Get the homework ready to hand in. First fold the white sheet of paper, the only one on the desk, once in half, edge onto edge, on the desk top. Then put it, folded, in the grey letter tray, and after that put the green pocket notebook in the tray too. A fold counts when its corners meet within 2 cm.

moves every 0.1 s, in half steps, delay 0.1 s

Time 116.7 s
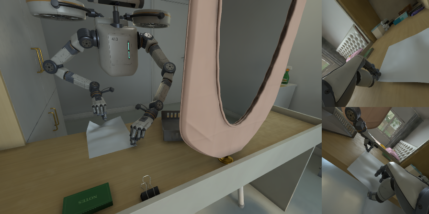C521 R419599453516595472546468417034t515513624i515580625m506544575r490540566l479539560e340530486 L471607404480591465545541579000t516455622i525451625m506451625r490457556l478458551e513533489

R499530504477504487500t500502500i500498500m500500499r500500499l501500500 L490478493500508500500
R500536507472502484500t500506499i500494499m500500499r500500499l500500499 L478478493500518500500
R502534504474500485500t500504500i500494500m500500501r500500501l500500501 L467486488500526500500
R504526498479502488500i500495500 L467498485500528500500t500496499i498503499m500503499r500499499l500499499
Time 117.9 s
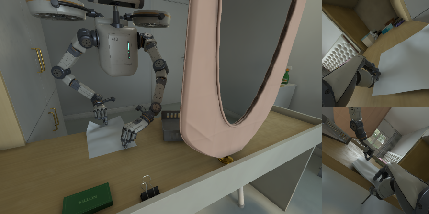C521 R422606450528581449538442428011t515528624i516564625m506544574r490540566l479539559e347538490 L462607400472591471563541566000t515455622i524449625m505450625r490458560l479460554e502528476

Rt500501501m500500501r500500501l501500501 Lm500504498r500499498l500499498
R501498498t500499500l501500500 Lt501499499i499503499m500502499r500499497
Rt501505499i501495499m500500499r500500499l500500499 Lt500501501i499505499m500502500
Rt500505500i500496500m499500500r500500501 L500504500t501496499i498507498m500504498
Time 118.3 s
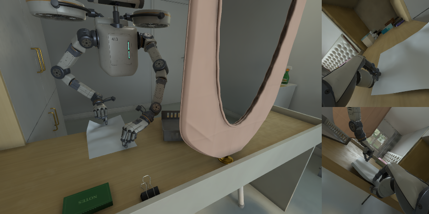C521 R422605449527581449538442428007t515530624i516561625m506543574r490540566l479539560e347538490 L462607400472591471563541566000t515455621i525450625m505450625r490458558l478459552e502528476

Rt500504500i500496500m500500501r500500501 Lt501494499i497508497m500505498
Rt499503501i500497501m500500501 Lr500500499l500500499
Rt500504500i501496500 Li497507497m500505497
Rt500504500i501495500 Lt501494498m500505497r500499499
